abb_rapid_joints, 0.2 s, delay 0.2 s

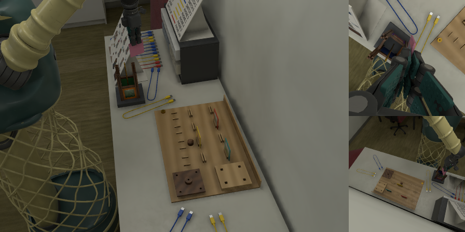R joints 133 5 50 115 -55 -48 65, 562 119 1182, 1 -1 -100, 27 -96 1, 2. Torso joints 837. Base. Camera 367 -1327 2068, 17 70 -70, 96 -29 -5
MoveAbsJ [132.6,5.0,50.3,115.0,-55.0,-48.3,65.0], vmax, fine, tool0;
g_MoveTo 2.1;
Set_torso [837.1];
Set_base [0.0,0.0,0.0];

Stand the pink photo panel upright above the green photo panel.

MoveAbsJ [136.9,-2.0,52.4,115.8,-48.3,-44.9,83.2], vmax, fine, tool0;
g_MoveTo 0.3;
Set_torso [836.2];
Set_base [0.1,0.0,0.0];
